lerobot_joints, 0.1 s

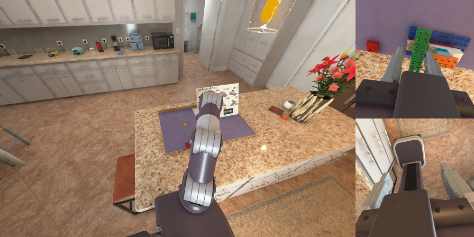R joints -15 1 6 125 0 48 15, 331 -115 1220, 0 0 -100, 0 -100 0, 94. L joints 62 40 24 70 -1 44 29, 282 620 1062, 0 3 -100, 100 1 0, 42. Torso joints 864. Base. Head 76 45. Camera -39 80 1743, 17 69 -70, 97 -24 0
{"right_j1.pos": -15.1, "right_j2.pos": 0.7, "right_j3.pos": 6.3, "right_j4.pos": 125.2, "right_j5.pos": 0.0, "right_j6.pos": 47.9, "right_j7.pos": 15.1, "right_grip.pos": 100, "left_j1.pos": 62.5, "left_j2.pos": 39.7, "left_j3.pos": 24.0, "left_j4.pos": 70.3, "left_j5.pos": -0.9, "left_j6.pos": 44.4, "left_j7.pos": 28.9, "left_grip.pos": 45, "t1.pos": 864.4, "forward.pos": 0.0, "left.pos": 0.0, "turn_left.pos": 0.0, "pan.pos": 76.0, "tilt.pos": 44.7}

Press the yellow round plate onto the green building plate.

{"right_j1.pos": -15.4, "right_j2.pos": 0.8, "right_j3.pos": 6.3, "right_j4.pos": 125.1, "right_j5.pos": 0.0, "right_j6.pos": 48.0, "right_j7.pos": 15.4, "right_grip.pos": 100, "left_j1.pos": 67.0, "left_j2.pos": 46.2, "left_j3.pos": 19.9, "left_j4.pos": 62.4, "left_j5.pos": -2.6, "left_j6.pos": 48.3, "left_j7.pos": 27.9, "left_grip.pos": 49, "t1.pos": 864.3, "forward.pos": 0.0, "left.pos": 0.0, "turn_left.pos": 0.0, "pan.pos": 76.0, "tilt.pos": 44.7}
